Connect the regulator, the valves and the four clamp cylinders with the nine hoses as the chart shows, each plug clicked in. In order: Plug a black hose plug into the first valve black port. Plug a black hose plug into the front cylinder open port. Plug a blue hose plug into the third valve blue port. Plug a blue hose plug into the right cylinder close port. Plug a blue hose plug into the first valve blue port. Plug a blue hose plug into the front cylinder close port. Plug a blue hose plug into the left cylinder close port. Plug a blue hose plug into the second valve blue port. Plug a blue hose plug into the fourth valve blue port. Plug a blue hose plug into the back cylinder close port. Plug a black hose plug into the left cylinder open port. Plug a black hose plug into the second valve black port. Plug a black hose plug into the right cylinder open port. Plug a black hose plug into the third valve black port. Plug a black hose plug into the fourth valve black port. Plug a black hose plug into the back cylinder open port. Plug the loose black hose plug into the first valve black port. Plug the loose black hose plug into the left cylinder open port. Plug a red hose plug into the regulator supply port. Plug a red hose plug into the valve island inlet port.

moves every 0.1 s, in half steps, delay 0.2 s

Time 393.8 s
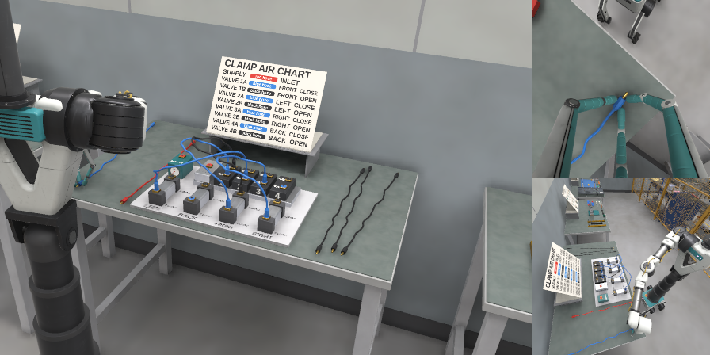C529 R347739655500600500401500517019t500485700i514509699m487508699e411646595

Rt500525489i471481485
Rt500526489i479482488m519483490
Rm519481489
Ri482485490
Ri486486492m516481490
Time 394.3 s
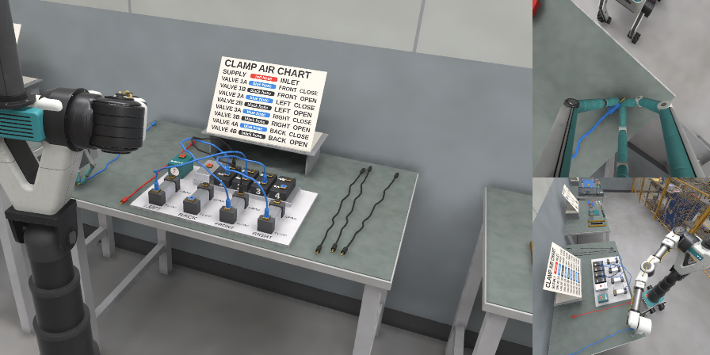C529 R347739655500600500401500517002t500489696i502503694m497506695e411646595

hold
Rt500522491i487487492m514480490
Rt500521492i488487493m513479491
R500500497
Ri489487493m511479491
Rt500520492i490488494m510480492
Ri492489495
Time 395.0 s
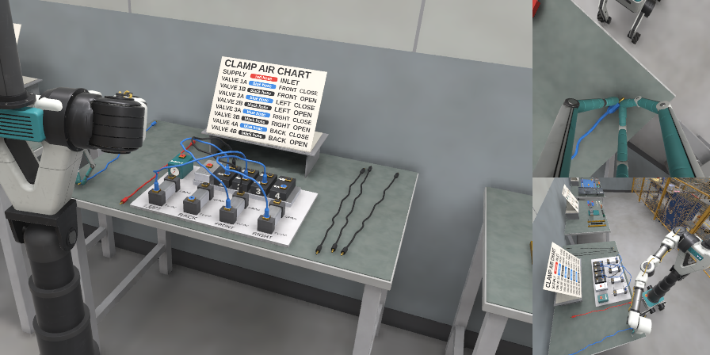C529 R347739655500600500401500517001t500488697i502502695m497505695e411646595

Ri493489495m509480493
hold
Rt500514495i502494500m500485497
R501496494t500513495i503495500m500486497
R504494489t500517493
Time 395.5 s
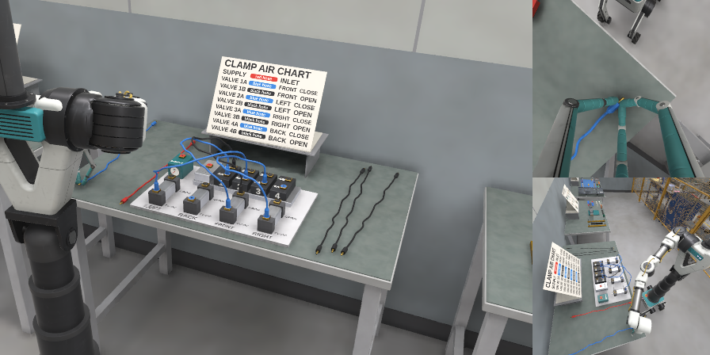C529 R347739655500600500401500517001t500487697i502502695m496504696e411646595

R511490478500496500500t500518493i503494500
R521490465500494500500t500519492i501493499m502485496
R534492450500488500500t500520492m503484496
R547494437500484500500i501492499
R557496428498478501500t500521492
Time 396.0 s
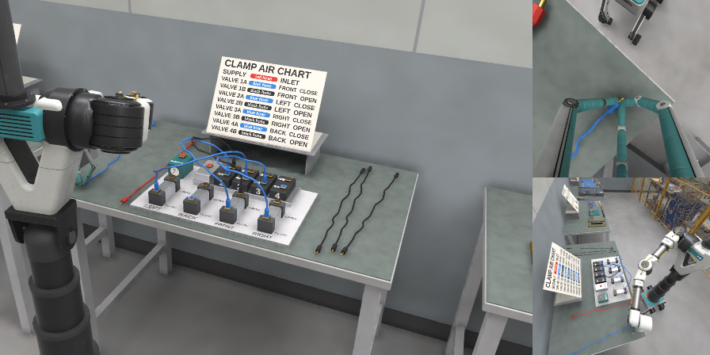C529 R349738652500600500401500515002t500487697i503502695m495504696e416646595

R560496425498476501500
R560498421497476500500t500524490i498490497m506482493
R553498416499478498500t500526489i496488496m509480492
R542498409499482498500t500519493i503491500m503485496
R527498406t500518493
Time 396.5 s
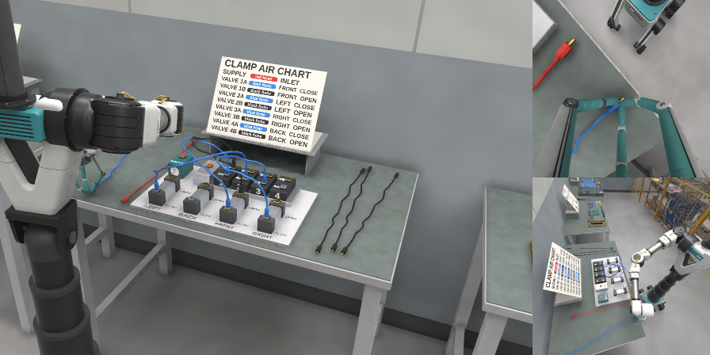C529 R361738637500600501400500500002t500487697i502502695m495504696e437648595

R516500402497494500500t500520492
R505502398t500521492i503491499
R501502396i504491499
R498502393t500520492
R499502403m502486496
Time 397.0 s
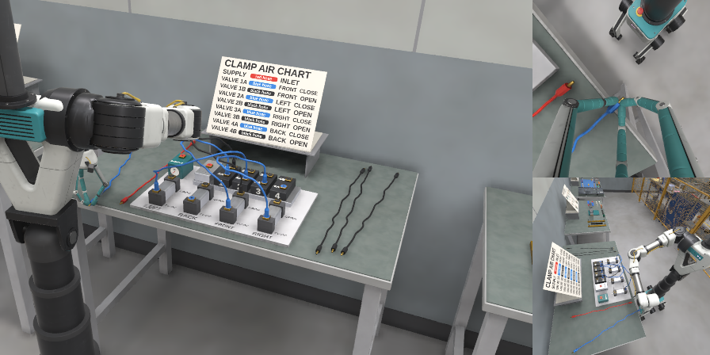C529 R366738620500600500400500493002t500487697i503502695m495504696e450650593

R497502417t499521492
R497502443t499522491m503485496
R498500468
hold
hold
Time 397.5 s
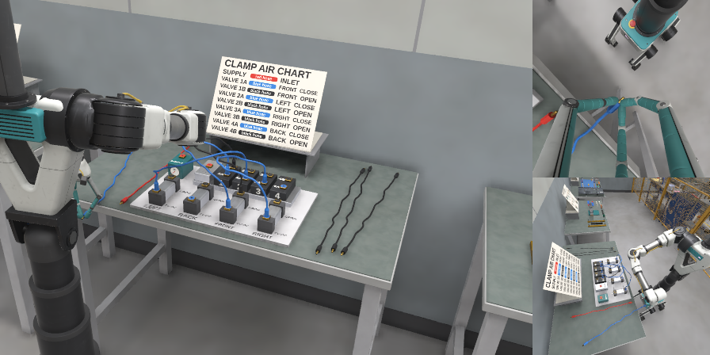C529 R366739600500600500400500493002t500487697i503502695m495504696e454653590

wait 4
R497500500
hold
hold
hold
Rt499516494i502495500m505492497
Rt500506498i501498500m501496499
Rt500499500i501500500m499500500
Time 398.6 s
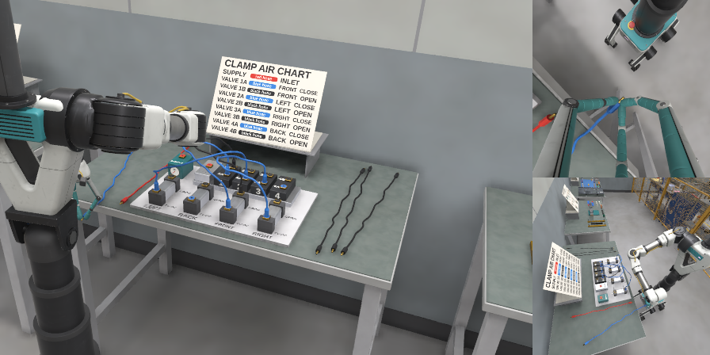C529 R366739600500600500400500493002t500487697i503502695m495504696e454653590

Rt500498500i501500500m498499500
Rt500498500i502500500m497500500
Rt500499500i502501500m497500500
Rt500494500i508504501m492504501
Rt500491502i512507503m489505502
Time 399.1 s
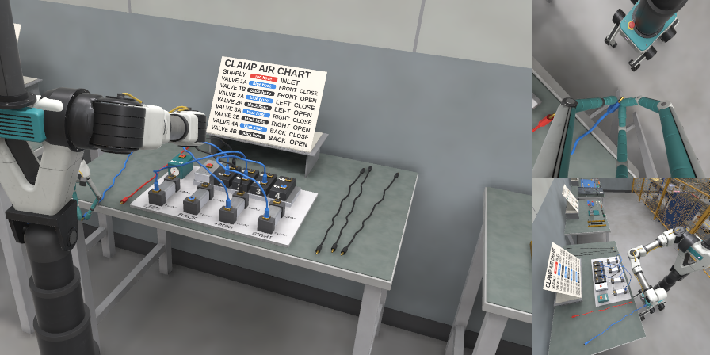C529 R366739600500600500400500493007t500484697i505503695m494506696e454653590

Rt500493502i512507503m490505502
Rt500498502m493503502
R497498500500498500500i504502501
R499500506497494503500
R502504512493486503500i502501501m499500500
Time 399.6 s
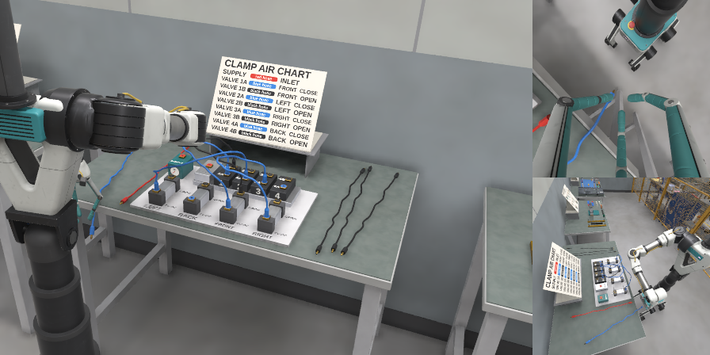C529 R366739600500600500400500493032t500476699i519511698m481512699e454653590

R504510520485478504500t500499500
R504516527481470505500
R505520532477466506500
R505522532478466508500
R505520529479470506500
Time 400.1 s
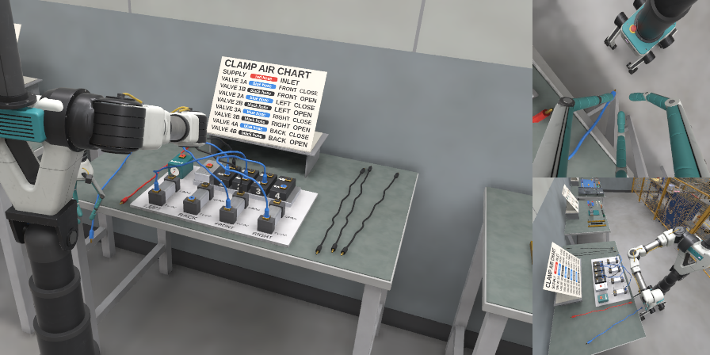C529 R367740602498600493402497482035t500476700i521512699m479512699e454654590

R503516523484476505500
R501510514
hold
hold
hold
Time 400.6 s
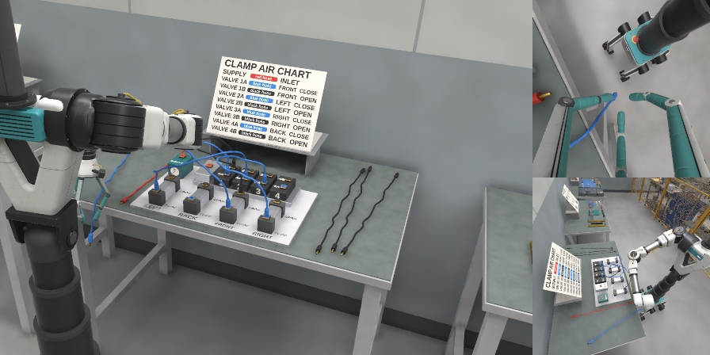C529 R368744607497598478407489464035t500475700i521512700m479512699e451656590

hold
R499498498500500500500
hold
hold
hold
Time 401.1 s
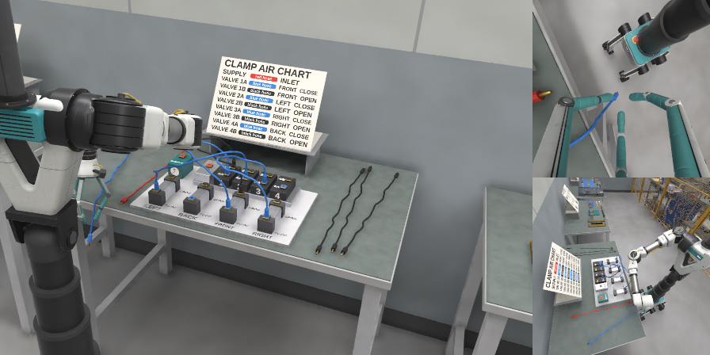C529 R368744607497598478408489464035t500475700i521512700m479512699e451656590

hold
hold
hold
hold
hold
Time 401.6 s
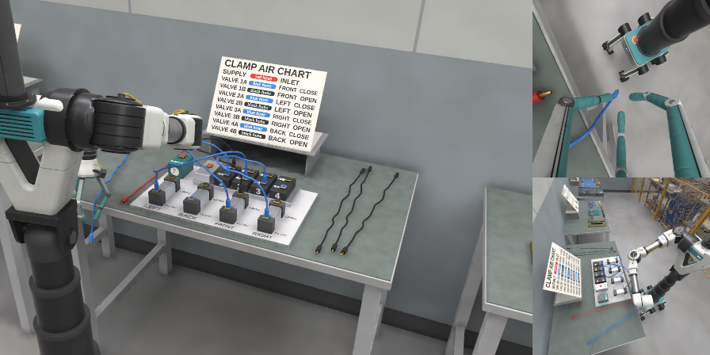C529 R368744607497598478408489464035t500475700i521512700m479512699e451656590

hold
hold
hold
hold
hold
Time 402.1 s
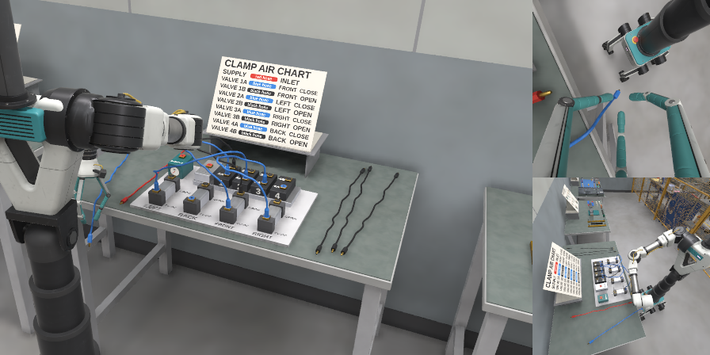C529 R368744607497598478408489464035t500475700i521512700m479512699e451656590

hold
hold
hold
hold
hold
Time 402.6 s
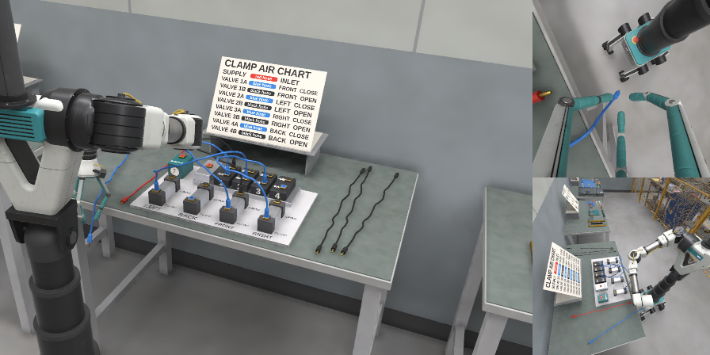C529 R368744607497598478408489464035t500475700i521512700m479512699e451656590

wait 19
R497506500500500497500
R496514501503502495500t500501500i499499500m501500500
R494526499505506491500
R493534501507510487500i499500500
R494540502507512484500t500505498i494497498m506496498
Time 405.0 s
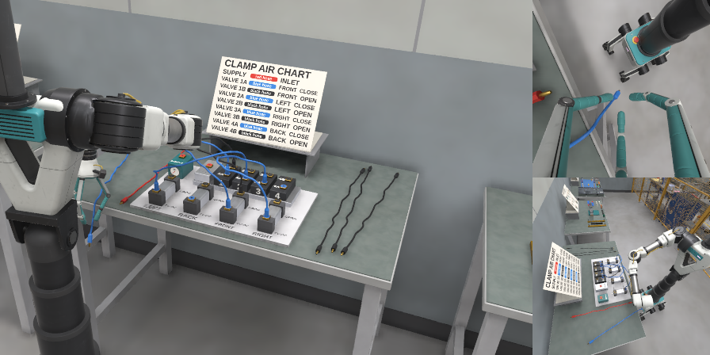C529 R368745608498598478407490464035t500476700i521512700m479512699e450656590

R494540502507510484500t500501500i499500500m500499500
R497542503509510485500t500504499i495497499m504497499
R496540501507510487500t500500501i500500501m500500501
R497536503507508489500t500503499i497498499m504498499
R497528503t500509498i489494497m511494497
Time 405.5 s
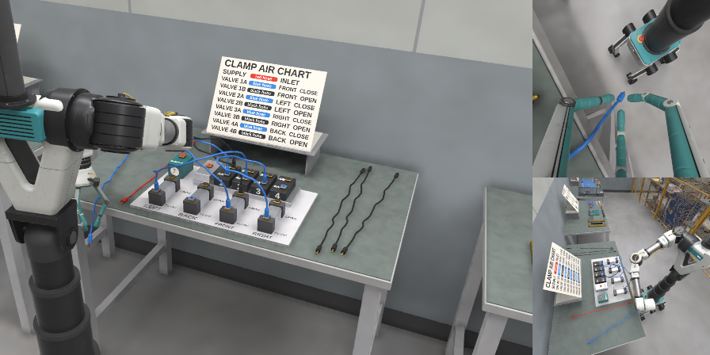C529 R368753608506598483405501470028t500479699i517510699m482510699e444658590

R497518503t500500501i500499500m500500501
R498512501t500505499i493496498m506497498
R497506500502500499500t500497501i506503502m494503502
Rt500498501
hold
